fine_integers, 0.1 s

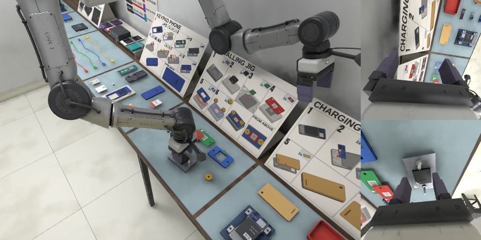R 401 -48 48, 0 0 -100, 15 -99 0, 50. L 617 273 329, 38 0 -93, 0 -100 0, 94. Base. Camera 778 -357 747, -54 43 -73, 62 79 0
40116,-4822,4766,-31289,-2403,-30,5034,61664,27345,32871,-30810,27,-6018,9400,0,0,0

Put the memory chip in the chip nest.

40105,-3541,5667,-31255,-2813,-30,4634,61681,27334,32897,-30812,27,-6022,9400,0,0,0
